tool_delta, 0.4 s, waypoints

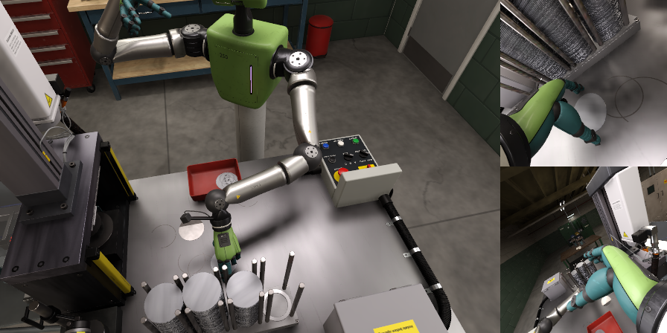R -274 409 869, 76 34 -55, -52 -20 -83, 96, tips 15 -12 123, 21 106 124, 4 106 125, -13 107 122, -28 104 102. L -93 985 407, 1 100 -1, -24 2 97, 96, tips 15 12 123, 24 -106 124, 6 -107 126, -10 -40 66, -21 -39 60. Camera 1899, -1 77 63, 100 1 0

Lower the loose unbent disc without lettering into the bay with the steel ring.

R500500500 L500500500500500500476t500487501i500517501m500518500r500499501l500500500
